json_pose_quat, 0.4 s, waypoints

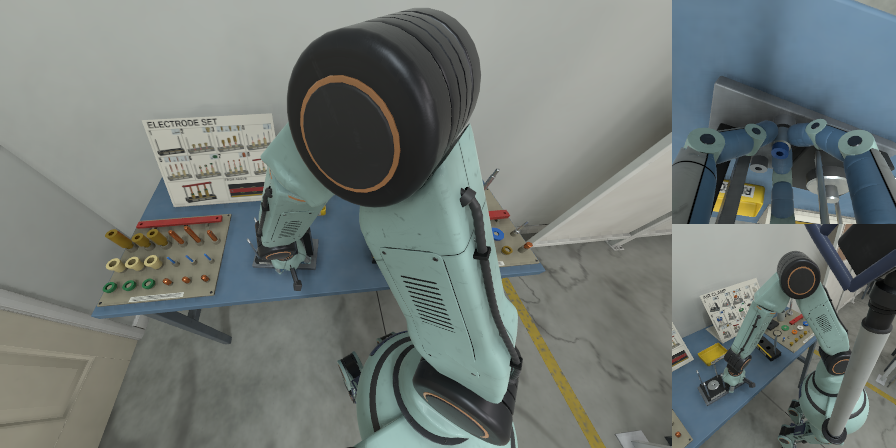R 375 174 898, 28 -8 -96, 53 85 8, 10, tips 0 -14 144, 9 6 142, -12 5 144. Base. Head -24 54. Camera 38 180 1520, 53 -24 -81, -41 -91 0
{"arm": {"position": [0.375, 0.174, 0.898], "rotation": [0.145, 0.277, 0.950, 0.002], "gripper": 0.010, "thumb": [0.000, -0.014, 0.144], "index": [0.009, 0.006, 0.142], "middle": [-0.012, 0.005, 0.144]}, "base": [0.000, 0.000, 0.000], "head": [-0.419, 0.948]}

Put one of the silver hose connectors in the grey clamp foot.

{"arm": {"position": [0.377, 0.174, 0.901], "rotation": [0.145, 0.280, 0.949, 0.002], "gripper": 0.015, "thumb": [0.000, -0.017, 0.145], "index": [0.012, 0.007, 0.143], "middle": [-0.014, 0.006, 0.144]}, "base": [-0.001, 0.000, 0.000]}
